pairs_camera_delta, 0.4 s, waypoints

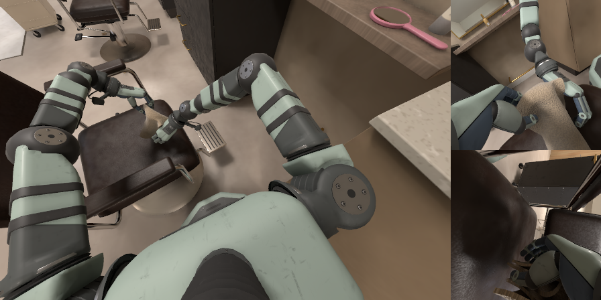R -280 -64 674, -59 1 81, -51 78 -37, 30, tips 13 18 104, 18 61 105, 3 61 105, -11 61 102. L -312 -156 602, 16 63 76, -85 48 -21, 9, tips 13 -29 104, 18 -51 106, 4 -50 105, -11 -47 103. Camera 631, 0 -43 -90

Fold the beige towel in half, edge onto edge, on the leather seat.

R: position x=-2 y=+2 z=+0 rotation rx=-0.3 ry=+0.2 rz=+0.0 grip=+6 thumb thumb_x=+0 thumb_y=-4 thumb_z=+0 index index_x=+0 index_y=+4 index_z=+0 middle middle_x=+0 middle_y=+4 middle_z=+0 ring ring_x=+0 ring_y=+4 ring_z=+0 | L: position x=+0 y=+0 z=+0 grip=-9 thumb thumb_x=+2 thumb_y=-20 thumb_z=-8 index index_x=-1 index_y=+13 index_z=-5 middle middle_x=+0 middle_y=+5 middle_z=-2 ring ring_x=+0 ring_y=+1 ring_z=-1
